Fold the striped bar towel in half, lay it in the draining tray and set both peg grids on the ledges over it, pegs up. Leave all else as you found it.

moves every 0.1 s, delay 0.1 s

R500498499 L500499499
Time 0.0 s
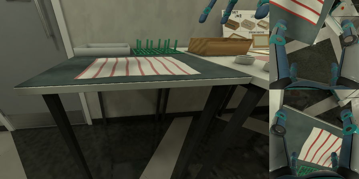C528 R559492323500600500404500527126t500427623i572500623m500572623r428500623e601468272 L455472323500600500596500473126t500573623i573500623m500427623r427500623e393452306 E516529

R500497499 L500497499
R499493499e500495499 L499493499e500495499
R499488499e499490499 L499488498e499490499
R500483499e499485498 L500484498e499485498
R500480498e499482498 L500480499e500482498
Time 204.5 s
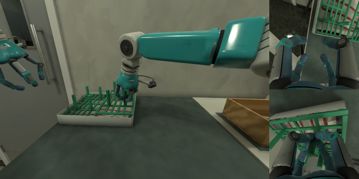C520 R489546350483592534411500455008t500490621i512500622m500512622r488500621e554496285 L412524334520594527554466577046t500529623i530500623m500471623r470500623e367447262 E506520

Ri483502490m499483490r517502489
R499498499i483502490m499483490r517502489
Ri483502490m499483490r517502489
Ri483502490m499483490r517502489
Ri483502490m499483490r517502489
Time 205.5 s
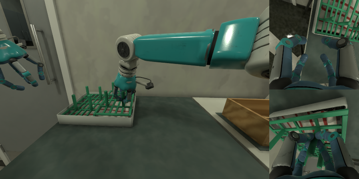C520 R488547351483592535411500455008t500490621i512500622m500512622r488500621e552496285 L412524334520594527554466577046t500529623i530500623m500471623r470500623e367447262 E506520

R501499501i483502490m499483490r517502489
R501500500i483502490m499483490r517502489
R500500500i483502490m499483490r517502489
Ri483502490m499483490r517502489
Ri483502490m499483490r517502489
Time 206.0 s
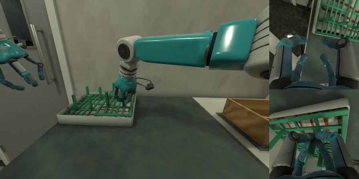C520 R488548351483592535411500455008t500490621i512500622m500512622r488500621e551496285 L412524334520594527554466577046t500529623i530500623m500471623r470500623e367447262 E506520

Ri483502490m499483490r517502489
Ri483502490m499483490r517502489
R500498499500501500500i483502490m499483489r518502488
Ri483502490m499483489r518502488
R499498500i483502490m499483490r518502488
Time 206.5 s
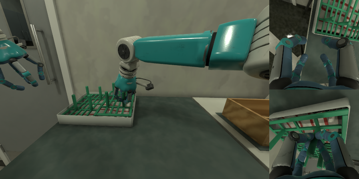C520 R488548351483592534410500455008t500490621i512500622m500512622r489500621e551496285 L412524334520594527554466577046t500529623i530500623m500471623r470500623e367447262 E506520

R499498500i483502490m499483490r517502488
R499500500i483502490m499483490r517502488
R500501500500501500500i483502490m499483490r517502488
R501503500i483502490m499483490r517502489
R501503499499500501500i483502490m499483490r517502489
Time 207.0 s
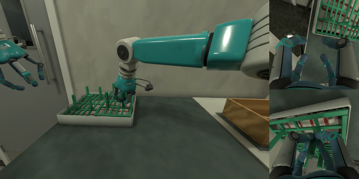C520 R488549352484593534410500456008t500490621i512500622m500512621r489500621e549496284 L412524334520594527554466577046t500529623i530500623m500471623r470500623e367447262 E506520

R500504499i483502490m499483490r517502489
R499503499499500500500i483502490m499483490r517502489
R499502499i483502490m499483490r517502489
R499501499i483503490m499483490r517502489
R500501499i483503490m499483490r517502489
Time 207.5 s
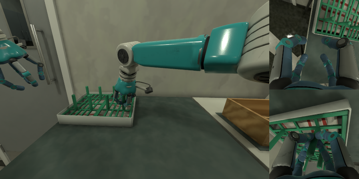C520 R488552352483593532410499456008t500490621i512500622m500512621r489500621e548497284 L412524334520594527554466577046t500529623i530500623m500471623r470500623e367447262 E506520

R500500499i483503490m499483490r517502488
R500500500i483503490m499483490r517502488
Ri483503490m499483490r517502488
R500498499i483503490m499483490r518502488
Ri483503490m499483490r518502488
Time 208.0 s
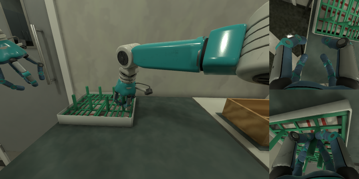C520 R487553352483593532410499456008t500490621i512500622m500512621r488500621e547497283 L412524334520594527554466577046t500529623i530500623m500471623r470500623e367447262 E506520

Ri483503490m499483490r518502488
Ri483503490m499483490r518503488
Ri483503490m499483490r518503488
Ri483503490m499483490r518503488
Rt500505497i487502493m499487493r514502492
Rt500502499i495501498m500495498r505501498
Rt500499500i501500500m500501500r499500500
R500499500t500498500i502500500m500502500r498500500
Rt500497500i503500500m500503500r497500500
Rt500496500i504500500m500504500r496500500
Rt500486502i515500501m500513501r487500501
R500498499t500486502m500513501r487500501
Rt500488502m500511501r489500502
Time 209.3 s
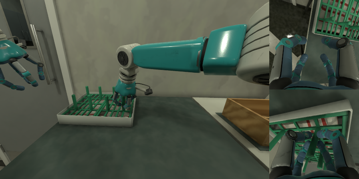C520 R487553352483593532410499456022t500483621i519500622m500518622r482500622e547497283 L412524334520594527554466577046t500529623i530500623m500471623r470500623e367447262 E506520

Rr494500501
hold
Rr498500500
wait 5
R500495499
R500492499
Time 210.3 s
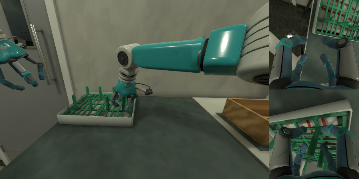C520 R487553352483593532410499456045t500471623i529500623m500529623r470500623e547497283 L412524334520594527554466577046t500529623i530500623m500471623r470500623e367447262 E506520

R500489500
R500486500
R500482499
R499478498
R499474498
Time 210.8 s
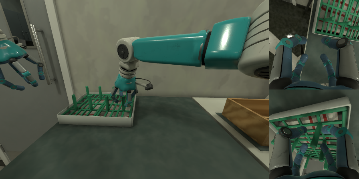C520 R488547352483593533410499456045t500471623i529500623m500529623r470500623e549495284 L412524334520594527554466577046t500529623i530500623m500471623r470500623e367447262 E506520

R500473498t500496500i503500500m500504500r497500500
R503477497
R506481496i504500500r497500500
R511483494t500496500i505500500m500505500r495500500
R515484491
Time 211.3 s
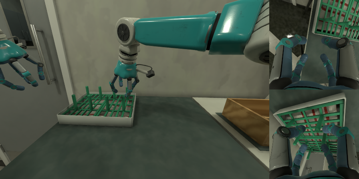C520 R489536351483593533410499456052t500467623i532500623m500532623r468500623e552491286 L412524334520594527554466577046t500529623i530500623m500471623r470500623e367447262 E506520

R520485487t500494500i506500500m500506500r494500500
R524486484t500497500i503500500m500503500r497500500
R529487481t500493500i507500500m500507500r493500500
R534487478t500497500i504500500m500504500r496500500
R540490475t500493500i508500500m500508500r492500500
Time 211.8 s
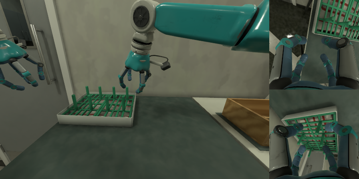C520 R500529344483593533410499456064t500461623i539500623m500539623r461500623e569492288 L412524334520594527554466577046t500529623i530500623m500471623r470500623e367447262 E506520

R543492473t500497500i504500500m500504500r496500500
R543492472t500493500i507500500m500507500r493500500
R540492472t500496500i504500500m500504500r496500500
R534494474t500494500i506500500m500506500r494500500
R528496478
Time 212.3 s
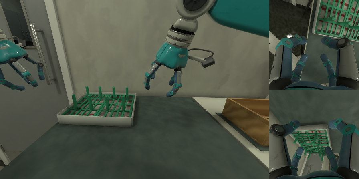C520 R522525330483593533410499456081t500453624i547500623m500547623r453500623e593496282 L412524334520594527554466577046t500529623i530500623m500471623r470500623e367447262 E506520

R521497484r496500500
R516498489i502500500m500502500r498500500
R509498494
hold
hold
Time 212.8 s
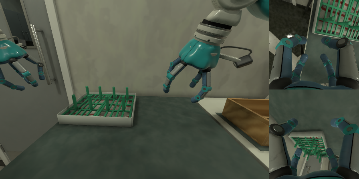C520 R533524323483593533410499456089t500449624i551500623m500551623r449500623e605497277 L412524334520594527554466577046t500529623i530500623m500471623r470500623e367447262 E506520

R499498499
hold
hold
hold
hold
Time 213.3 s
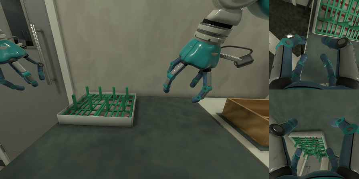C520 R533524322483593532410499456089t500449624i551500623m500551623r449500623e605497277 L412524334520594527554466577046t500529623i530500623m500471623r470500623e367447262 E506520

hold
hold
hold
hold
hold
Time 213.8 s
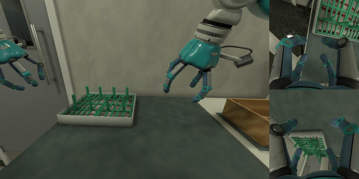C520 R533524322483593532410499456089t500449624i551500623m500551623r449500623e604497277 L412524334520594527554466577046t500529623i530500623m500471623r470500623e367447262 E506520

done
